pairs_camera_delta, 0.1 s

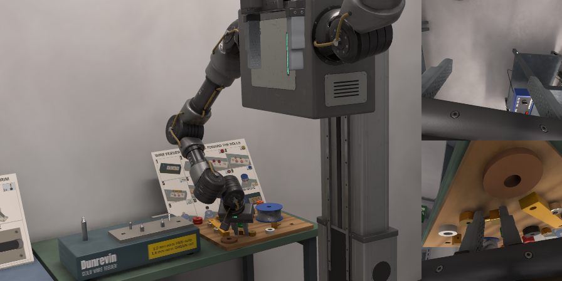R 102 303 1900, 19 71 68, -97 1 26, 23. L 94 -119 851, 5 98 17, 41 13 -90, 110. Base. Camera 1417, -5 -98 -17

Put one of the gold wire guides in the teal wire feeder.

R: position x=+0 y=+0 z=+3 rotation rx=+4.7 ry=+0.0 rz=-1.1 | L: position x=+0 y=+0 z=+0 | base forward=+0 left=+0 turn_left=+0.0
